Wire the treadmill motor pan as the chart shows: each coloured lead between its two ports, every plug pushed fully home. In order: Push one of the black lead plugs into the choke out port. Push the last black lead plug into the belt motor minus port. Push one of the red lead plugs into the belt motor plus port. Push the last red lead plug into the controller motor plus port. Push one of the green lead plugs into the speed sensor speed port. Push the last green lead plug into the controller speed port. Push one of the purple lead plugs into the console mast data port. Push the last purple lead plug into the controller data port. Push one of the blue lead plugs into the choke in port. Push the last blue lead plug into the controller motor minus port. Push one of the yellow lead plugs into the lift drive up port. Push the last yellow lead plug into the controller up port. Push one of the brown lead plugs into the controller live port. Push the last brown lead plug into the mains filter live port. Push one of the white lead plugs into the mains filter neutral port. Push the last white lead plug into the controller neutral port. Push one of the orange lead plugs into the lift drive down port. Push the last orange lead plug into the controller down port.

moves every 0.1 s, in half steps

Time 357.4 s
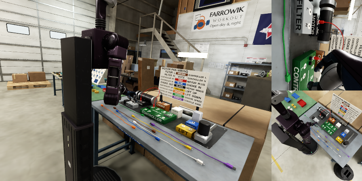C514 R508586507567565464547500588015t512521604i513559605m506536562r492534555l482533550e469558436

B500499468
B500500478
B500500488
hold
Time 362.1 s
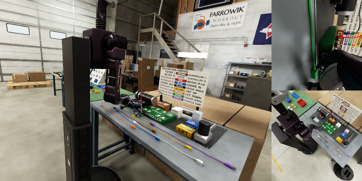C514 R519611497550564442576500566015t513519604i513558605m506536562r492534555l482533550e468558445

Rt500512497i501488497m500500498r500500499l500501498
Rt499498501i499504501m500500501r500500501l500500501
R501500502r500500501
R499500509t500493502e510500505
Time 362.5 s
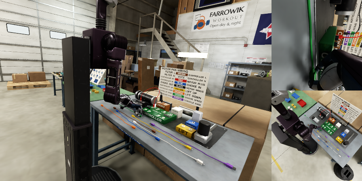C514 R519611497550564442575500566010t512523604i513556605m505536562r492534555l482533550e468558445

R498500513e515500508
Rt500499500
hold
hold
Rt500502500i500498500
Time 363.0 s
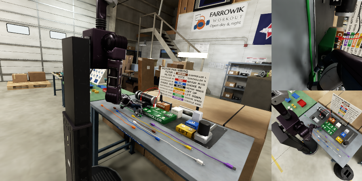C514 R519611499551564442575500566014t512521605i513558606m505536562r492534556l482533550e470558446

Rt500506500i500493500
hold
Rt500505500i500493500
Rt500505500i501493500
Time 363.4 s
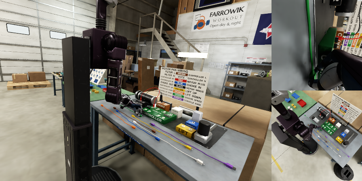C514 R519611499551564442575500566005t513526605i513551606m505536562r492534556l482533550e470558446

Rt500505500i501493500
Rt500502499i501495499
Rt501507498i502492497m500500499r500500499l501500499
Rt501513495i502487494m500500497r500500497l501500498
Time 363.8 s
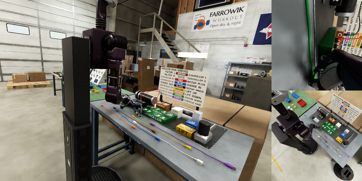C514 R519611499551564442575500566003t512527605i514548606m505536562r492534555l482532550e470558446

Rt502517494i502485493
Ri502486494m500500497l501500498
Ri503485495m500500497r500500498l501500498
Rt502515495r500500498
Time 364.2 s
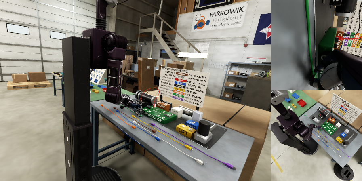C514 R519611499551564442575500566002t512528604i514548606m506537558r492534552l483533547e470558446

Rm500500497r500500498l500500498
hold
Ri501484493m500500497r500500498l500500498
hold
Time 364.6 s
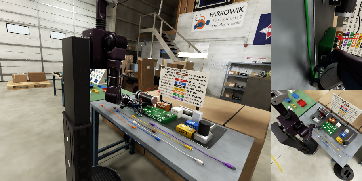C514 R519611499551564442575500566002t512528604i515548606m506537555r492534550l483533545e470558446

hold
Rt504515495m500501498r500501498l500501499
hold
R500494500
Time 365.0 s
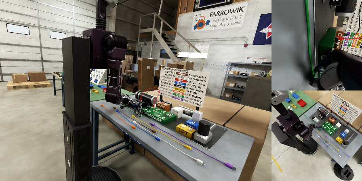C514 R519611499551564442575500566002t513528604i514548606m506538553r492534548l482533544e470558446

R503472497i502486494r499501499l500501499
R508446487502500499500e483500474
R524436463e466498458
R543440436e455496449
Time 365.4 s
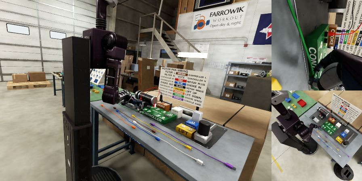C514 R522601494550565443575500566003t513528604i515548606m506538553r491535548l482534543e466558441

R557456415t503514496r500501499l500501499e471496440
R565472406
R566482404
R564486404
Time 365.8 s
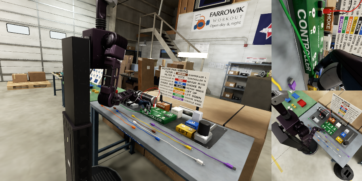C514 R535595475551565443575499566003t514528605i515548606m506538553r491536547l482535543e464557428

R567486406
R566486408
R566484408
R565484406e541470424
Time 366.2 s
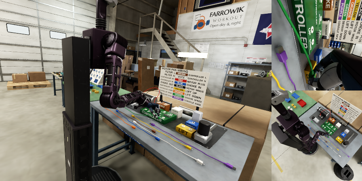C514 R549592455551564443575499566003t514528605i515548606m506538553r491536547l482535543e471553412

R563486407e542466426
R563486407e541462431
R565486406t504514495i500487495e538458434
R564486404e537454438
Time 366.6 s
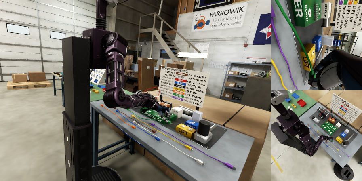C514 R562590436551564443575499566003t515528605i514548606m506538553r491536547l482535543e479546397

R566486404e538450442
R566484404e538448446
R565482406t500514495e538450453
R563484407501502502500e539448458
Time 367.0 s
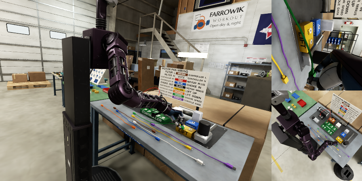C514 R575587416551564443575499566002t517528605i513548606m506538553r491536547l482535543e487536386

R565484406509508508500e548440460
R566484415519512515500
R566478448525516519500t498513495
R556472493525516519500
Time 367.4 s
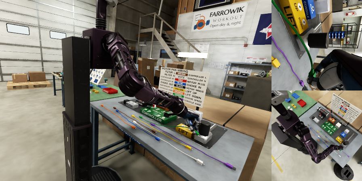C514 R588583401538576448581499559003t516528604i513548606m506538553r491536547l482535543e498523380

R528476550527516519500
R497484591526516517500
R483486614526516517500
R480486617528516516500
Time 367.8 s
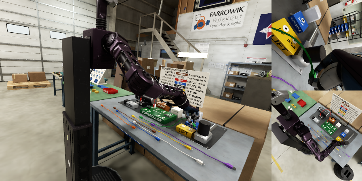C514 R588580419523589460587499549003t514528604i513548606m506538553r491536547l482535543e507523384

R483484614530516516500
R485484612530516516500
R485484612529514514500e528528548
R481486615529514514500e525528553
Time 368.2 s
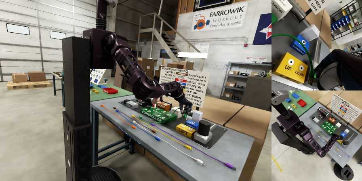C514 R585578443510597478592499539003t514528604i513548606m506538553r491536547l482535543e512530393

R481488613529516512500e517536562
R481488615531516511500
R483490612533516511500
R482492610532514509500
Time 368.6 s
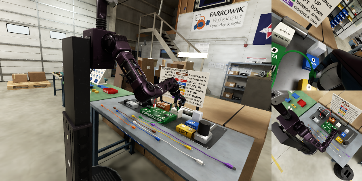C514 R581576466501600499596500528003t514528604i513548606m506538553r491536547l482535543e514538407

R482492610532514509500
R480490611532516509500
R480488611533516506500
R480488609533516504500
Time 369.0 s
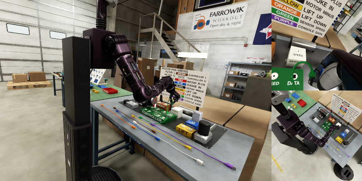C514 R578574489497598522598500517003t513528604i513548606m506538553r491536547l482535543e513545423

R481490607533516504500
R490490604531516505500
R519490595532516503500
R553490576532516501500
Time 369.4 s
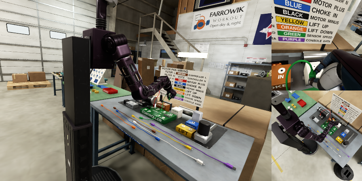C514 R579572510497590543600500506003t513528604i513548606m506538553r491536547l482535543e511548439

R588494540534516500500
R602502506534516500500
R594530485529514499500
R566554482522512497500
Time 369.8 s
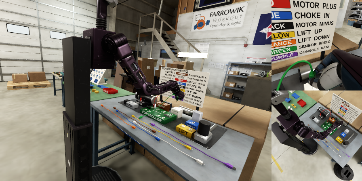C514 R598575513502579561600501497003t513528604i513548606m506538553r491536547l482535543e518544447

R534562487
R508552493504504499500
R499532496
hold
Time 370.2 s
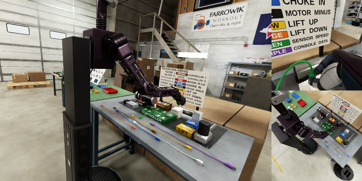C514 R600584512503577564600500494003t513528604i513548606m506538553r491536547l482535543e519543449

hold
hold
hold
hold
Rt500513496i503486495
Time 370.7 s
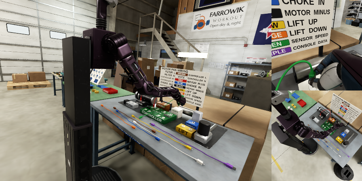C514 R601584512504577564600500494003t513528604i513548606m506538553r491536547l482535543e519543449

hold
hold
hold
Rt503514496
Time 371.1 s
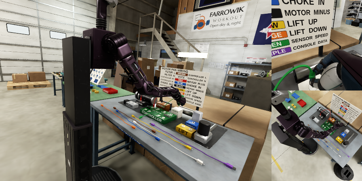C514 R601584512504577564600500494002t511528604i516548606m506538553r491536547l482535543e519543449

hold
hold
R496498501501500496500t505513496i500486494
R494502502500500492500
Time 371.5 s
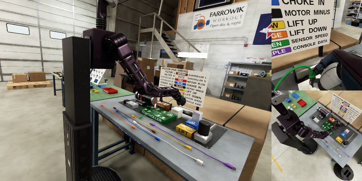C514 R601584512504577564600499494002t511528604i515548606m506538553r491536547l482535543e519543449

R492504502499500490500
R493506504500500487500
R495508504
R495512504
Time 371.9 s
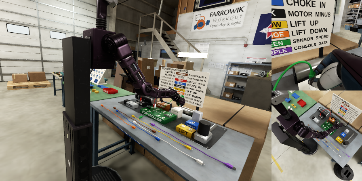C514 R600586512510577564600492494003t514528605i513548606m506538553r491536547l482535543e517544449

R496510501
R496510501
R498506501
R498504501
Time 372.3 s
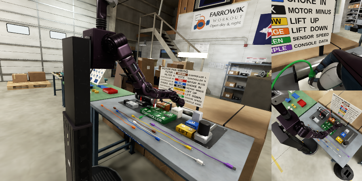C514 R600588512510576564600492494003t514528605i513548606m506538553r491536547l482535543e517544450

R497504499
hold
hold
hold
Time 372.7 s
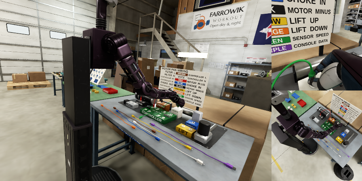C514 R600588512510576564599492494003t514528605i513548605m506538553r491536547l482535543e517544450

R497504499
R497504497
R497504497t500514495i502487495
hold
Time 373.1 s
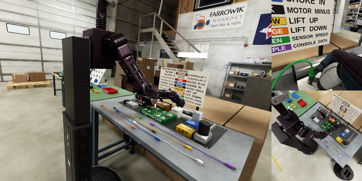C514 R600588512510576564599492494003t515528605i513548605m506538553r491536547l482535543e517544449

R497504499
R496506501
hold
R497502503
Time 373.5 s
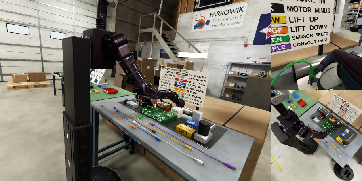C514 R600589512510576564600492494003t514528604i513548606m506538553r491536547l482535543e517544449

hold
hold
hold
hold
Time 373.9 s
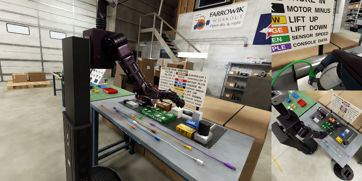C514 R600589512510576564600492494003t514528604i513548606m506538553r491536547l482535543e517544449

hold
hold
hold
hold
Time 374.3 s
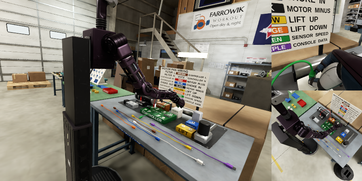C514 R600589512510576564600492494003t514528604i513548606m506538553r491536547l482535543e517544449

hold
hold
hold
hold
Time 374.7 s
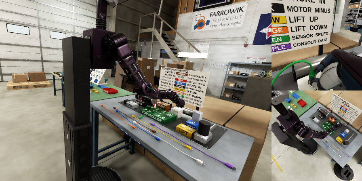C514 R600589512510576564600492494003t514528604i513548606m506538553r491536547l482535543e517544449

hold
hold
Rt500514496i503486495
hold
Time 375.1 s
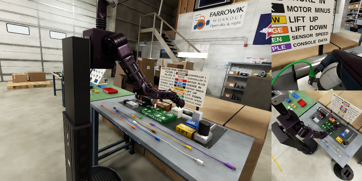C514 R600589512510576564600492494003t513528605i514548606m506538553r491536547l482535543e517544449

hold
hold
hold
hold
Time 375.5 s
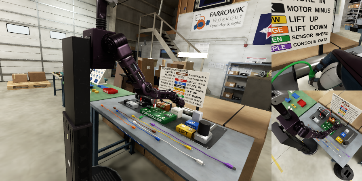C514 R600589512510576564600492494002t513528605i516548606m506538553r491536547l482535543e517544449

hold
hold
hold
hold
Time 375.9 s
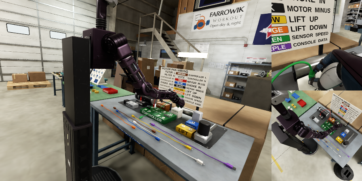C514 R600589512510576564600492494002t513528605i516548606m506538553r491536547l482535543e517544449

hold
Rt502514495
hold
hold
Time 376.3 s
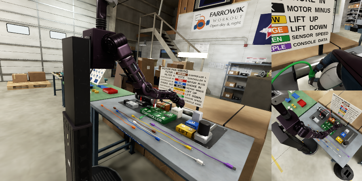C514 R600589512510576564600492494002t513528605i516549606m506538553r491536547l482535543e517544449

hold
hold
hold
hold
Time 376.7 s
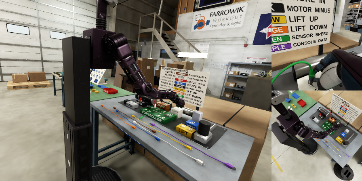C514 R600589512510576564600492494002t513528605i516549606m506538553r491536547l482535543e517544449

hold
hold
Rt503513495
hold
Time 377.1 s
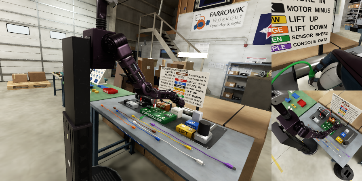C514 R600589512510576564600492494002t514528604i516549606m506538553r491536547l482535543e517544449

hold
hold
hold
hold
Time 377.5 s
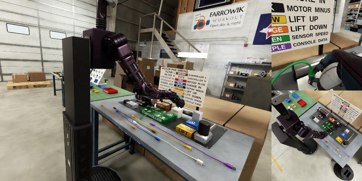C514 R600589512510576564600492494002t514528604i516549606m506538553r491536547l482535543e517544449

hold
hold
R498504501
R498508501t504520493i502479491
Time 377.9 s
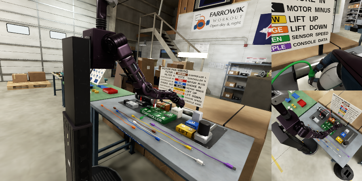C514 R600589512510576564599492494002t515528604i516549606m506538553r491536547l482535543e517544449

R498512501t504523490i503476488
R498516501i503476488
R496514501t503523490
R494516500498500501500
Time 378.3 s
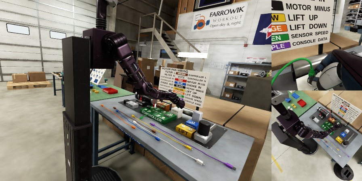C514 R600591511511576564599491494001t517529604i514548606m506538553r491536547l482535543e517544450

R492518502
R492520502t500523490
hold
hold
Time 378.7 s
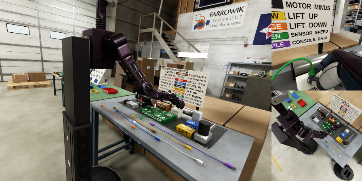C514 R600592511511576564599491494001t517529604i514548606m506538553r491536547l482535543e517544450

Rt499522491
hold
hold
R495514504
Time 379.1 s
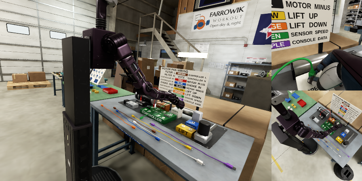C514 R600592511511576564599491494002t516529604i514548606m506538553r491536547l482535543e517544450

R495516504
hold
hold
R495512504499500511500t498517494i503481492
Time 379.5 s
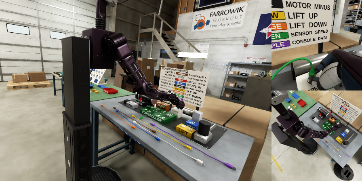C514 R600592511511576564599491494001t516529604i514548606m506538553r491536547l482535543e518543451

R494508502499500517500t499506498i501493498
R495500489498500515500t500499500i500501500
R494488475498498507500t501497500i500503500
R495460456499494503500t500495500i499504499e499506437
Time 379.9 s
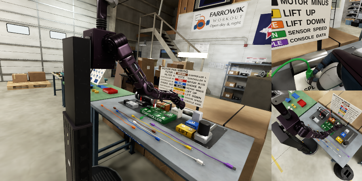C514 R600591509504577564600499494005t517527604i514551606m506538553r491536547l482535543e518543448

R494430447498490501500t498490500i499509499m500499504r500500503l500499503e507500420
R496418455498478501500t497494500i499508500r500499503
R497420471496466499500i499505500m500499507r500498506l501498505
R490420487496460499500t498500500i500501500r500500504l500499502
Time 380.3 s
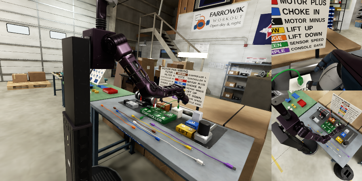C514 R599575500494579562599499511015t514520604i513559605m506536558r492534551l482534547e522541433

R474426498494458500500m500500505r500500503l501498503
R451442505494456500500t499500500m500500502r500500502
R434462510496456499500m500500502r500500502l501499502
R423482514496458499500
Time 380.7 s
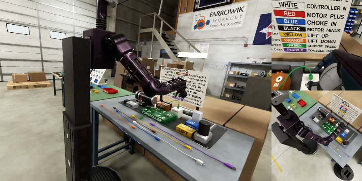C514 R589566501478581554592499539015t513520604i513559605m506536562r492534554l482532549e526536425

R419494517495458497500r500500501
R418498519495458497500l500501501
R417500522495458497500r500499501
R416502520495458497500
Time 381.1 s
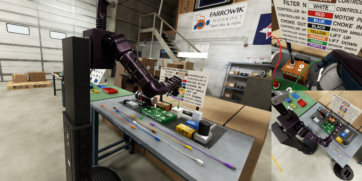C514 R572566504466584543578499563015t513520604i513559605m506536562r492534555l482533550e525536421

R416504520497458497500
R418502519497458497500
R417502522497458497500
R417502522497460497500
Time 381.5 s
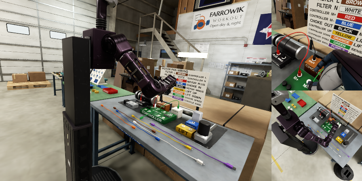C514 R556566508458586530557499582015t513520604i513559605m506536562r492534556l482533550e524536421

R419502523497460497500
R419502521497460497500
R420502519498460494500
R417502517498458494500
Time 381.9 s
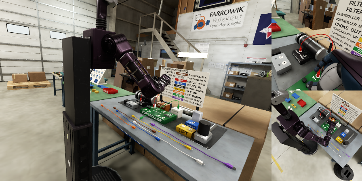C514 R540567511455588516531499595015t513520604i513559605m506536562r492534556l482533550e524537423

R417504517498458494500
R418504519498460494500
R418506519501460496500e508496520
R420512519501460496500e510496524
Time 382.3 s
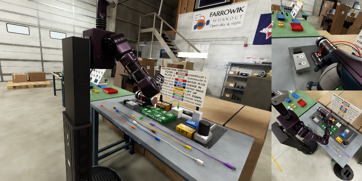C514 R523568515456590502503499600015t513520604i513559605m506536562r492534556l482533550e524538427

R424520518501460496500e508496527
R434538516500460494500e506500532
R447556512500460494500e498506534
R467566508501462496500e492512536
